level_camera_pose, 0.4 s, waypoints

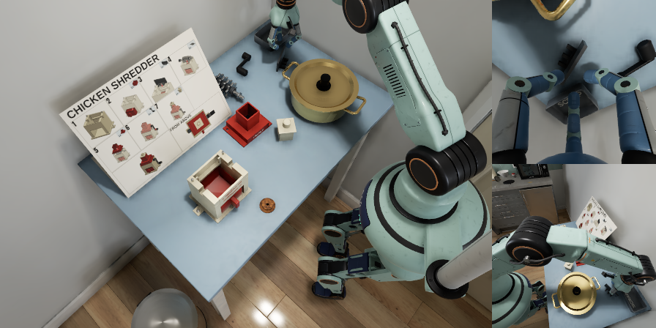R 116 864 941, 0 100 -1, -95 0 32, 31, tips 0 -24 146, 21 12 147, -21 12 146. Base. Camera 961, 0 88 48, 100 0 0
R529716485500600499405500532031t500500500i500500500m500500500 B500500500

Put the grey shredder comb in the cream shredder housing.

R529729485500600500405500532031
